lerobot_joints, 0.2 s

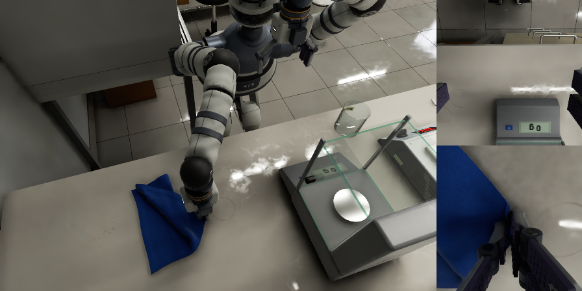R joints 149 -13 -41 70 41 -73 -39, 520 -299 20, 1 -1 -100, -10 99 -1, 4. L joints 163 10 97 80 -41 -110 82, 281 2 261, 0 0 -100, 0 100 0, 120. Torso joints 377. Camera 805 -335 768, -54 16 -83, 29 96 -1
{"right_j1.pos": 148.8, "right_j2.pos": -13.3, "right_j3.pos": -40.9, "right_j4.pos": 69.8, "right_j5.pos": 41.2, "right_j6.pos": -72.7, "right_j7.pos": -38.8, "right_grip.pos": 3, "left_j1.pos": 162.8, "left_j2.pos": 9.8, "left_j3.pos": 96.6, "left_j4.pos": 79.5, "left_j5.pos": -41.3, "left_j6.pos": -109.7, "left_j7.pos": 81.9, "left_grip.pos": 100, "t1.pos": 377.4}

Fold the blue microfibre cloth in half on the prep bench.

{"right_j1.pos": 149.3, "right_j2.pos": -12.9, "right_j3.pos": -42.8, "right_j4.pos": 67.8, "right_j5.pos": 41.4, "right_j6.pos": -75.7, "right_j7.pos": -39.9, "right_grip.pos": 1, "left_j1.pos": 163.0, "left_j2.pos": 9.8, "left_j3.pos": 96.7, "left_j4.pos": 79.4, "left_j5.pos": -41.3, "left_j6.pos": -109.8, "left_j7.pos": 81.9, "left_grip.pos": 100, "t1.pos": 376.7}
